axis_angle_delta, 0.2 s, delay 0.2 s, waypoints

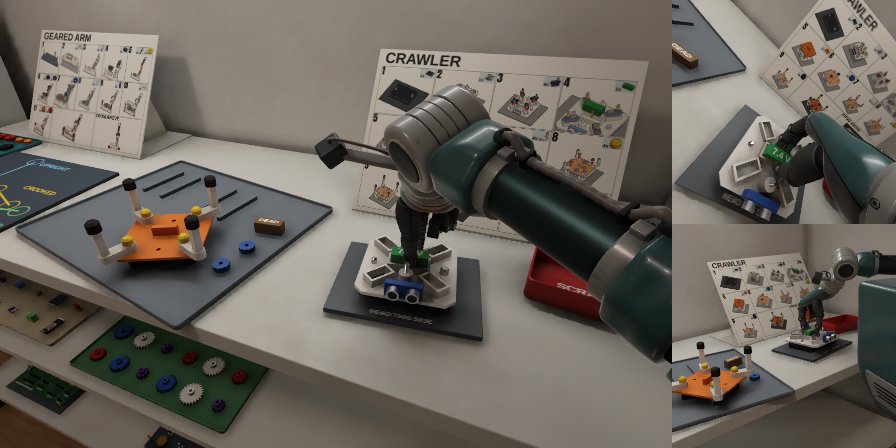R 557 -3 62, 0 0 -100, 88 48 0, 15, tips 15 31 124, 23 61 125, 6 62 125, -9 35 62, -21 39 54. Camera 171 -230 377, 62 59 -53, 68 -73 -1

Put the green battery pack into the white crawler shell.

position: 0.0 0.0 0.0; rotation: -0.23 0.59 0.77 0.1; gripper: 1.7; thumb: 0.0 -0.1 0.0; index: 0.0 0.1 0.0; middle: 0.0 0.1 0.0; ring: 0.0 0.0 0.0; little: 0.0 0.0 0.1
